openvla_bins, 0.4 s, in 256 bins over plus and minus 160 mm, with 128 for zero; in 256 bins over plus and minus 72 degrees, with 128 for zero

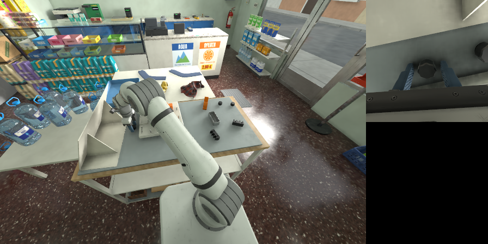R -342 34 842, 1 67 74, -1 -74 67, 51. Base. Camera 678, 0 -67 -74

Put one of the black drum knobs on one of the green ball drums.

128 128 128 128 129 129 38 128 128 128
